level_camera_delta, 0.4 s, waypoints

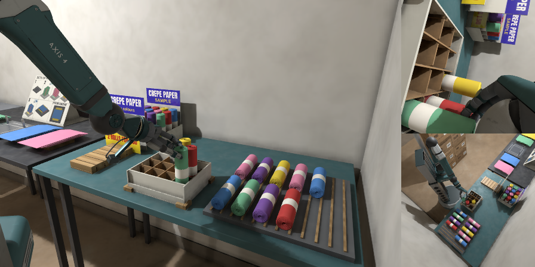R -66 288 680, 79 61 8, -9 0 100, 33, tips 15 22 124, 20 70 125, 4 71 125. Base. Camera 432, 0 32 95, 100 0 0

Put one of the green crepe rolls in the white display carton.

R500510500500500500485t500518496i500491498m501492498 B500500500
